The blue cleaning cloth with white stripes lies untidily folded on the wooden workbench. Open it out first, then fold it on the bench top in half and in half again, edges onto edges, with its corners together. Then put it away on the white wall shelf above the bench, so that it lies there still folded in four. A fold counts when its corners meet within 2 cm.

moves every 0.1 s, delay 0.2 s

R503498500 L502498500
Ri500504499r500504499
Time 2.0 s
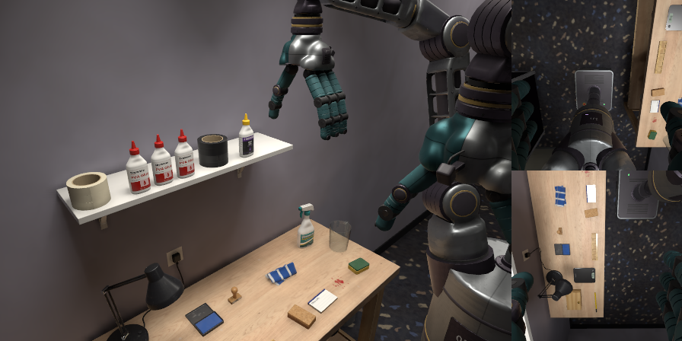C525 R533575494500600500566500425202t500381732i537616735m500616735r463616735e638521514 L581595368501600500434500575202t500620732i537383734m500383734r463383734e691524379

Ri500517493r500517493
Ri500528487r500528487
Ri500537478r500537478
hold
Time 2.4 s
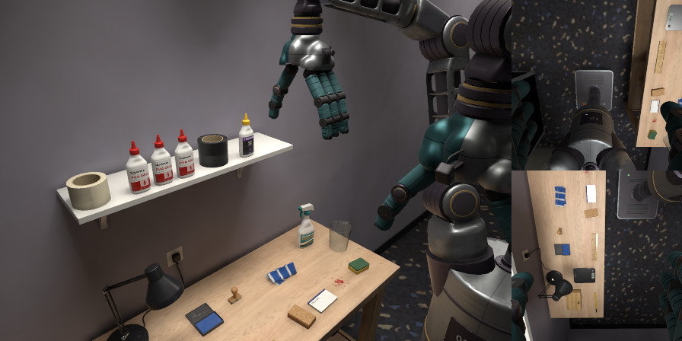C525 R533575494500600500566500425202t500381732i537626731m500616735r463626731e638521514 L581595368501600500434500575202t500620732i537383734m500383734r463383734e691524379

Ri500520485r500520485 L503499500
Ri500511491r500511491
hold
hold
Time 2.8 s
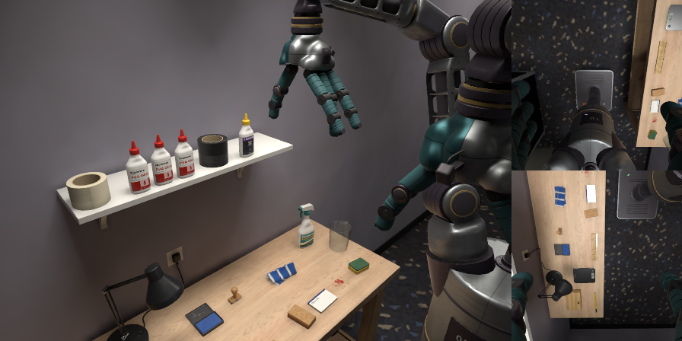C525 R533575494500600500566500425202t500381732i537660710m500616735r463660710e638521514 L581595368501600500434500575202t500620732i537383734m500383734r463383734e691524379

Li500497499r500497499
Li500483493r500483493
Li500472487r500472487
Li500462478r500462478
Li500473482r500473482
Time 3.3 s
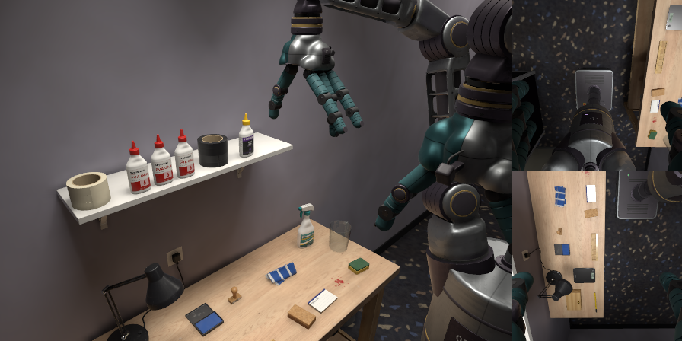C525 R533575494500600500566500425202t500381732i537664707m500616735r463664707e638521514 L581595368501600500434500575202t500620732i537379733m500383734r463379733e691524379

Li500481485r500481485
Li500490491r500490491
hold
Lt500499500m500501500
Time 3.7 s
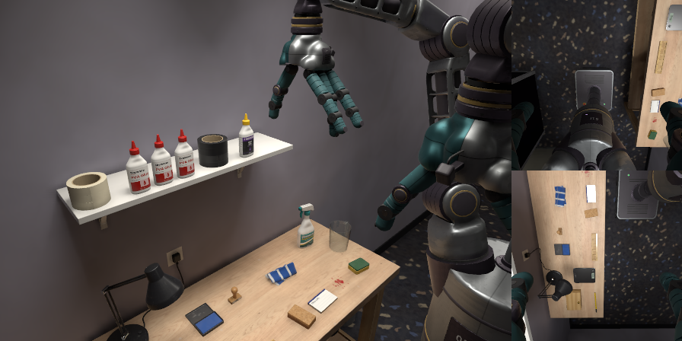C525 R533575494500600500566500425202t500381732i537664707m500616735r463664707e638521514 L581595368501600500434501575202t500619732i537342712m500383734r463342712e691524379

R503508507500505500500t500506500m500494500 L498504513500504503500t500494500m500506500
R504524519500513500500t500512500m500489500 L490512535500509507500t500488500m500512500
R506535529500518500500m500489500 L485518552499513510500t500489500m500512500
R506537533500519501500t500510499m500489499 L484519559499514512500t500490500m500511500
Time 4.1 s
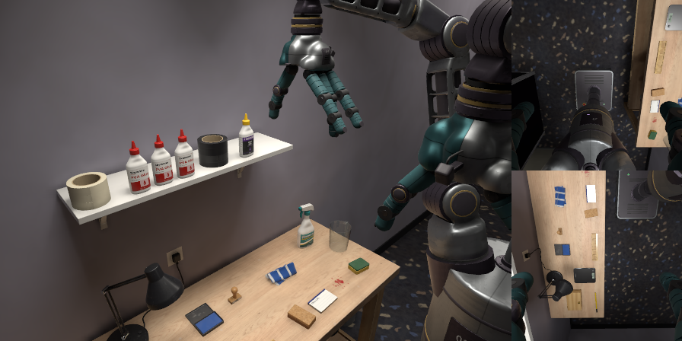C525 R533576494500600500564500423202t500382732i537664707m500615735r463664707e638521514 L580596370500600500436499577202t500618732i537336706m500385735r463336706e692523379

R506536532500519501500t500507500m500489500 L484519558499514512500t500493500m500511500
R506536529500519501500t500506500m500489500 L484519556500514512500t500494500m500511500
R506536527500518501500t500506500m500488500 L483519553500514512500t500494500m500511500
R505536527500518501500t500507500m500489500 L483519554501514513500t500493499m500511500
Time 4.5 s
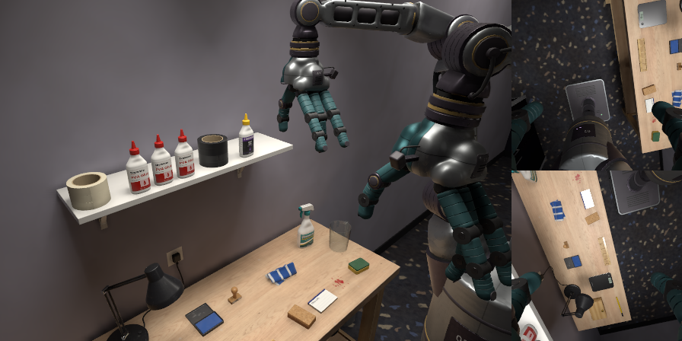C525 R534592507501600500541500409176t500395732i537664707m500599735r463664707e645520514 L572605392486599500452493588176t500605733i537336706m500400735r463336706e696522383

R505536528501519501500t500508500m500489500 L483519555501514513500t500492499m500511500
R506536529501519500500t500508500m500488500e499499495 L484519556501514513500t500492499m500511500
R506536530501518501500t500508499m500488500e497499495 L484519556501514512500t500492500m500512500
R505536530501518501500t500508499m500488500e496499497 L484519555501514512500t500491500m500512500
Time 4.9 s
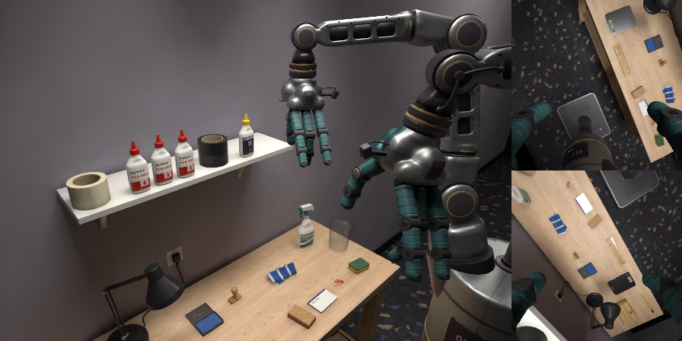C525 R535609519501600499514499401155t500403732i537664707m500586735r463664707e647520513 L563614414471596503472489595154t500597732i537336706m500414735r463336706e697521386

R505536529501518501500t500509499m500488500e493500499 L483520555501514513500t500491500m500512500
R506536529501519501500t500509500m500488500 L483520555501515513500t500490500m500512500
R506536529501519501500t500510500m500488500 L484520555502514512500t500490500m500512500
R506536529501518501500t500510500m500488500 L484520554502514512500t500490500m500512500
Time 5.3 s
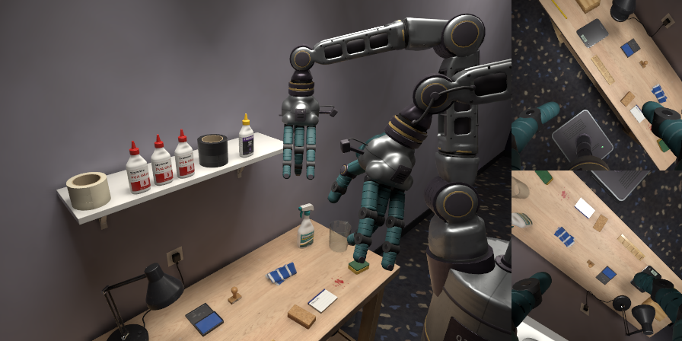C525 R536625531501600500486500401131t500412732i537664707m500572735r463664707e645520512 L554623437458590510494487599131t500588732i537336706m500428735r463336706e694521390

R506536529501518501500t500511500m500488500 L484520555501514512500t500490500m500512500
R505536529501518501500t500510500m500488500 L483520555501514513500t500490500m500512500
R505536529501519501500t500510500m500488500 L483520555501514513500t500490500m500512500
R506537529501519501500t500511500m500488500 L483520554501514512500t500489500m500512500
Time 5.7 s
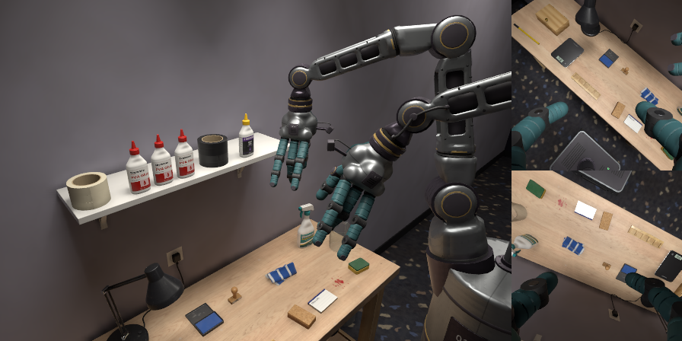C525 R538641544501600499458500409106t500423732i537664707m500557735r463664707e640521513 L546632460448583519517488598106t500577732i537336706m500442735r463336706e685522395

R505536529501518501500t500512500m500488500 L484520554501514512500t500488500m500512500
R505536529501518501500t500512500m500489500 L483520554501514512500t500488500m500512500
R505536529501518501500t500512500m500495500 L483520554501514512500t500488500m500505500
R505536529501518501500t500512500m500496500 L483520554501514512500t500488500m500505500
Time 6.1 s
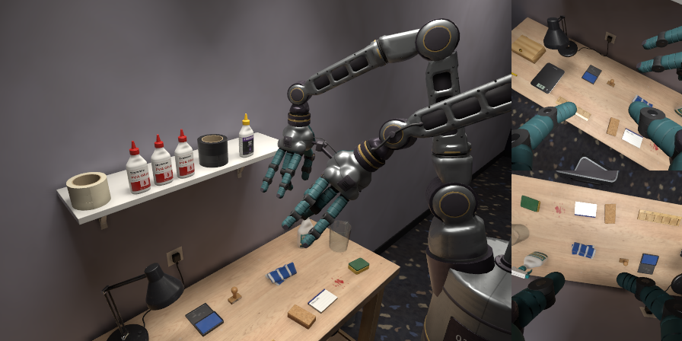C525 R539658556501600499434500424080t500435732i537664707m500543735r463664707e632522515 L537641483440574530538493592080t500565732i537336706m500457735r463336706e674525404

R505526522502514501500t500512500 L489515540501511510500t500488500m500504500
R503511509t500512500 L497506519t500488500
R503499500t500512500 Lt500487500
Rt500502500i500499501m500495499r500499501 Lt500493500
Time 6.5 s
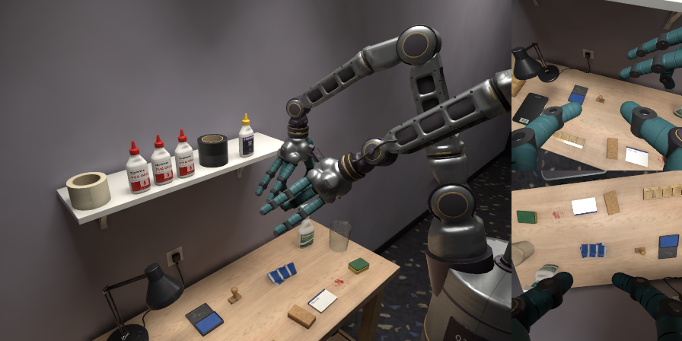C525 R540673568501600499417500444060t500448732i537664707m500537735r463664707e622526519 L529650505437566542555500583059t500552732i537336706m500464735r463336706e662530417

Rt500509498i500493506m500483495r500493506 Lt500494498i500503503m500511497r500503503
Rt500504500i500501500m500501500r500501500 L501499501t500497500i500500501m500500499r500500501
R500500501t500507499i500499501m500495499r500499501 Lt500496499m500503499
Rt500501501i500504497m500510503r500504497 L499499503t500490498i500506505m500509497r500506505
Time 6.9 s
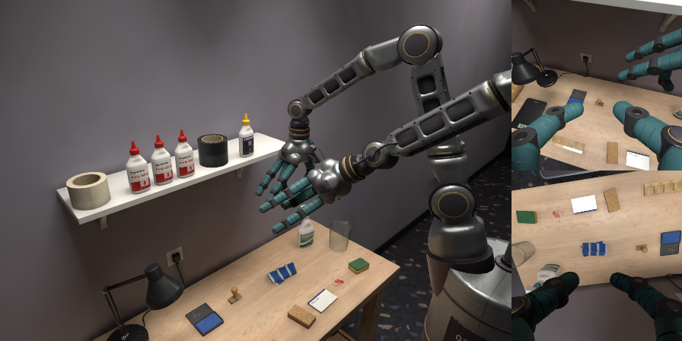C525 R541673568500600500417500444045t500457732i537663708m500531733r463663708e623525519 L530649505436564543556500583045t500541732i537336707m500468734r463336707e663530418

Lt500499500i500500499m500497501r500500499
Lt500498500i500501500m500501500r500501500
Lt500502502i500495496m500491503r500495496
R503497499m500501500 Lt500501501
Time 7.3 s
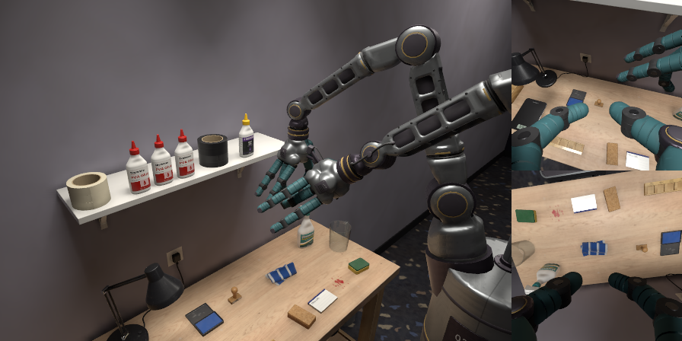C525 R540673568500600500417500444043t500462732i537664707m500533734r463664707e622526519 L528650506437564543556500583031t500534730i537341710m500475732r463341710e662530419

hold
R501501501 L501501501
R501504501e493508502 L501504501e496508502
R502508500e495512501 L502507501e497512502
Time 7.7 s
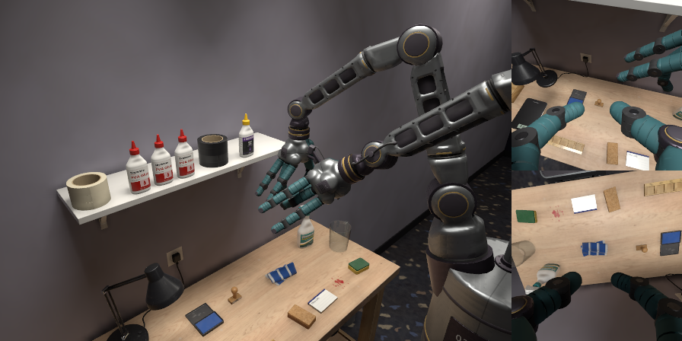C525 R541673568500600501417500444046t500461732i537664707m500536735r463664707e623525519 L529650505436564543556500583041t500536732i537335706m500467735r463335706e663530419

R503511499e496516501 L503511500e498516501
R502513499e496518502 L503513499e498518502
R502517499e495522502 L503517499e497521502
R502521499e494524503 L502520500e496523503
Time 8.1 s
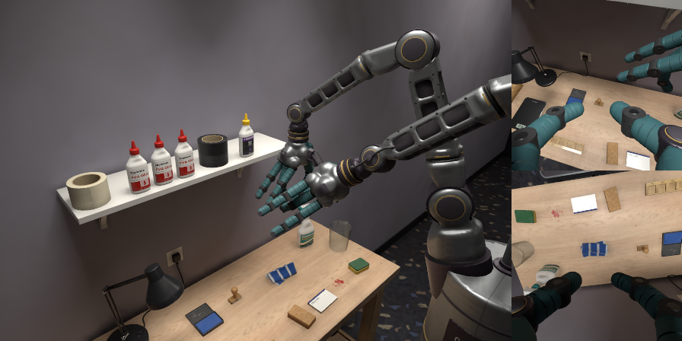C525 R540677568500600500417500444046t500461732i537664707m500536735r463664707e622529519 L529653506437564543556500583041t500536732i537335706m500467735r463335706e663534419

R502524500e493524503 L501524500e496524505
R501524500e493524503 L501524500e496524506
R503522501e494524503 L502522500e497523505
R502519500e496523502 L503519500e497523503
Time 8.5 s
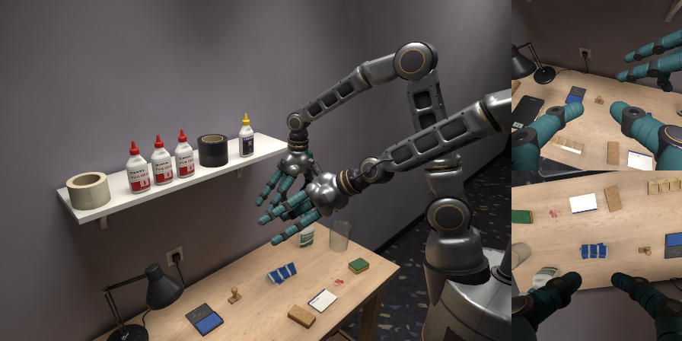C525 R540686568500600500417500444046t500461732i537664707m500536735r463664707e622538519 L529663506437564543556500583041t500536732i537335706m500467735r463335706e662542419

R503517499e496523502 L503518499e497523502
R503518500e496523502 L503519499e497523502
R502520499e495523502 L502520500e496523502
R501519500e495523502 L502519500e496523502
